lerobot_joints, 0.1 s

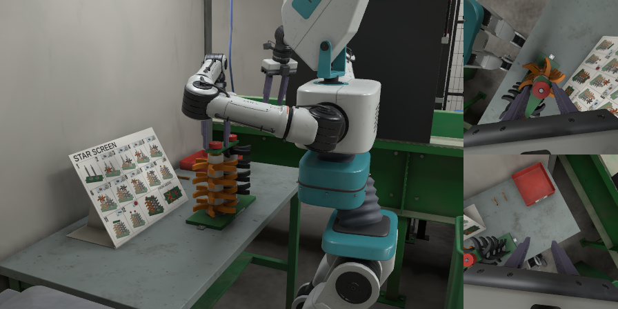R joints 155 67 -117 124 113 -107 92, 338 -334 344, 20 -17 -96, -64 -77 0, 57. L joints 102 17 -80 93 102 -102 -153, 422 29 255, 0 0 -100, 78 63 0, 59. Torso joints 336. Base. Camera -137 1348 630, 34 -90 -27, -93 -36 1
{"right_j1.pos": 155.2, "right_j2.pos": 67.2, "right_j3.pos": -116.5, "right_j4.pos": 124.0, "right_j5.pos": 113.2, "right_j6.pos": -106.8, "right_j7.pos": 91.6, "right_grip.pos": 44, "left_j1.pos": 101.7, "left_j2.pos": 16.8, "left_j3.pos": -80.2, "left_j4.pos": 93.1, "left_j5.pos": 102.3, "left_j6.pos": -102.1, "left_j7.pos": -152.7, "left_grip.pos": 46, "t1.pos": 336.4, "forward.pos": 0.0, "left.pos": 0.0, "turn_left.pos": 0.0}

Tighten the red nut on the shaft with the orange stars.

{"right_j1.pos": 155.2, "right_j2.pos": 67.2, "right_j3.pos": -116.5, "right_j4.pos": 124.0, "right_j5.pos": 113.2, "right_j6.pos": -106.8, "right_j7.pos": 91.6, "right_grip.pos": 44, "left_j1.pos": 102.0, "left_j2.pos": 17.0, "left_j3.pos": -80.6, "left_j4.pos": 93.0, "left_j5.pos": 102.5, "left_j6.pos": -101.8, "left_j7.pos": -141.7, "left_grip.pos": 46, "t1.pos": 336.4, "forward.pos": 0.0, "left.pos": 0.0, "turn_left.pos": 0.0}
